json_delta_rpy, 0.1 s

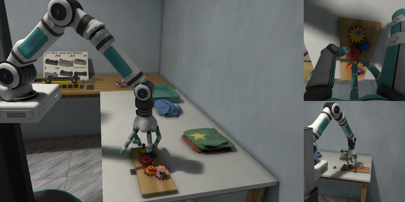R 608 -151 84, 4 1 -100, 77 -64 3, 44, tips 0 -30 147, 111 -36 130, 17 24 146, -17 24 146, -111 -36 130. Camera 536 -949 589, 11 93 -35, 99 -10 4

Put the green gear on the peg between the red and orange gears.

{"arm": {"position": {"x": -3.4, "y": 21.1, "z": 3.0}, "rotation": {"roll": -0.2, "pitch": -1.5, "yaw": 1.7}, "little": {"little_x": -1.3, "little_y": -0.8, "little_z": -0.4}}}
